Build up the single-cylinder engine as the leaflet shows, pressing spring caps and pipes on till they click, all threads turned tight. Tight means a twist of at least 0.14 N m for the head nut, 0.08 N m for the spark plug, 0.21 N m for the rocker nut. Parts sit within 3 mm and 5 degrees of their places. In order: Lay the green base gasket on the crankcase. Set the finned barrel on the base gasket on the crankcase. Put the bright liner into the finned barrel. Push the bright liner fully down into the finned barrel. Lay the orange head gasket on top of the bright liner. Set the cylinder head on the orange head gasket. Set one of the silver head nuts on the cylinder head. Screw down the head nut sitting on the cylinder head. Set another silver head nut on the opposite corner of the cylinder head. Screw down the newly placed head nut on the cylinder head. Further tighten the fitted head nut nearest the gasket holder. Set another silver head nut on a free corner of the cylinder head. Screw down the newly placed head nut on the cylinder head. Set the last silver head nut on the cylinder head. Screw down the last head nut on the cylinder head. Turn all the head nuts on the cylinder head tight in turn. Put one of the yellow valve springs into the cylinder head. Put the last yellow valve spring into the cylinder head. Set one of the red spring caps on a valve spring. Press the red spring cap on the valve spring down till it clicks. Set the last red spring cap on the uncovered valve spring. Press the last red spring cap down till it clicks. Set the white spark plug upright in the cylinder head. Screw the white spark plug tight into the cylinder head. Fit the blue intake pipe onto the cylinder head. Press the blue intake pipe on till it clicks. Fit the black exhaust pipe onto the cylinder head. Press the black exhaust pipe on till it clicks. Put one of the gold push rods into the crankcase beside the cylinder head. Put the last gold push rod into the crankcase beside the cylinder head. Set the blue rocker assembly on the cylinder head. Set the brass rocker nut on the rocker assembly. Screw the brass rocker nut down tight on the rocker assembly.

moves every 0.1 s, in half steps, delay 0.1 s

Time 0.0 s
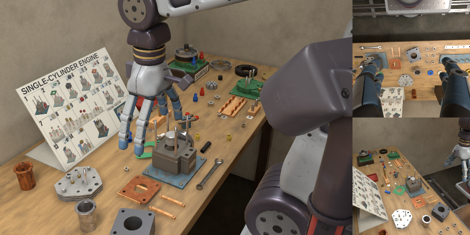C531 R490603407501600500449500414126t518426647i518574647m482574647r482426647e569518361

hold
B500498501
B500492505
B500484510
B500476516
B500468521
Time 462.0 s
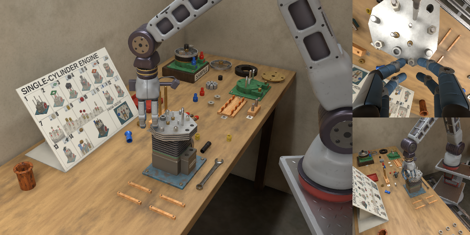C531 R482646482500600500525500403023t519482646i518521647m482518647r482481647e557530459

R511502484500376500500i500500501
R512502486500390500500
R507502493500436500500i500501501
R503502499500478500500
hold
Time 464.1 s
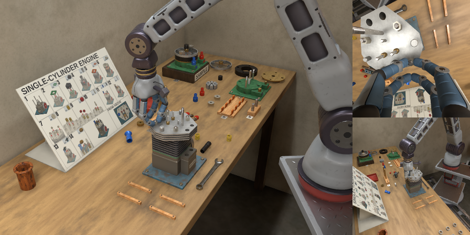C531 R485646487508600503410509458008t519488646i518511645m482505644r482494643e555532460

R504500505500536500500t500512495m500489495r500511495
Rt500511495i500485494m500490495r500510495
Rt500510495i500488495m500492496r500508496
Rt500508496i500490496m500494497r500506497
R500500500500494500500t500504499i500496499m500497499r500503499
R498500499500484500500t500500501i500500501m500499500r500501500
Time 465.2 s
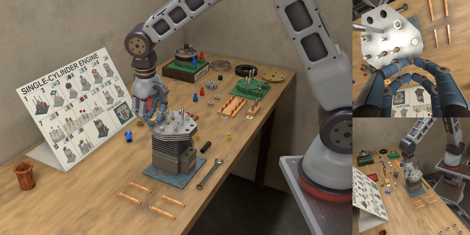C531 R483646486504600505442507419013t519485646i518514646m482508644r482492644e556531459

R496502485491382503500i500506501m500508502r500492502
R500500483492382502500t500498500i500507501m500508502r500492502
R504500481496378499500t499499500i500507501m500506501r500494501
R507500483500376500500m500504501r500496501
R510500485500376500500
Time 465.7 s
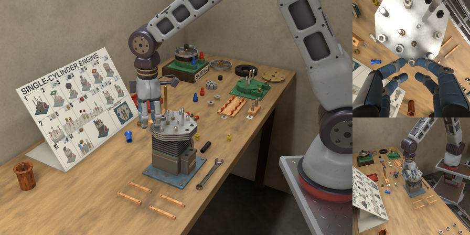C531 R483646481500600500554500416023t518481647i518520646m482517646r482483646e557530458

R510502490500408500500i500503501
R505502496500456500500i500499500
R503502499500488500500
Ri500498500
Ri500500501
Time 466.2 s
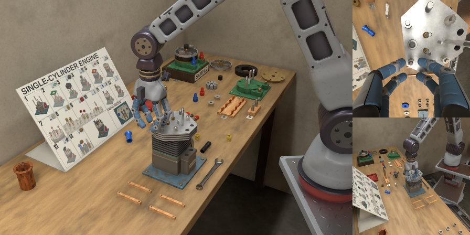C531 R484646479501600500584499445024t518481647i518521646m482518647r482482646e558529458

Rt500504500i500497500m500496500r500503500
R499500502500504500500t500505500i500496500m500495500r500505500
R499502502500510500500i500495500m500495500
R499502502502516501500t500504500i500495500m500496500r500504500
R495500504501536503500i500496500m500498500
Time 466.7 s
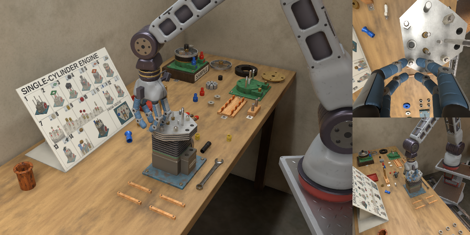C531 R484646480501600500580500440015t518486647i518517646m482513647r482486646e558529458

R492500509499568502500t501500500i500496500
R491502513500596500500t500503499i500498499m500496499r500503499
R493502514500612500500t500508496i500490496m500488495r500511495
R494502515502618501500t500515493i500481491m500480490r500519490
R502502518504620501500t501519491i500477489m500479489r500521489
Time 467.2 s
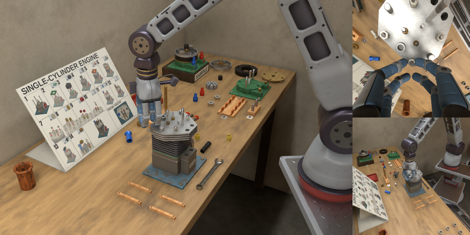C531 R481646483500600501510501401012t516485647i518513645m482505644r482494644e557530459

R509502516508620496500m500483491
R515500513510618492500
R522500510506620492500t503501500i500502502m500507503r500493503
R530500506502622494500t505499501i500505504
R524502504499602494500t502496502r500494503
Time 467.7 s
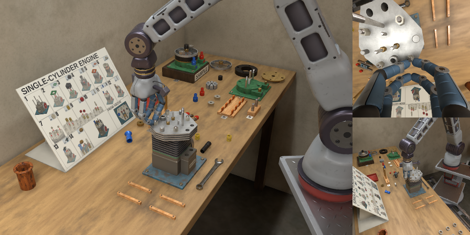C531 R484645487507600504413508452010t517487647i518513646m482510646r482490645e555532460

R512502501499556497500t503499501i500502502
Rt502500500
hold
Rt501502499
R501504498500496500500t501499499i500504501m500504500r500497500
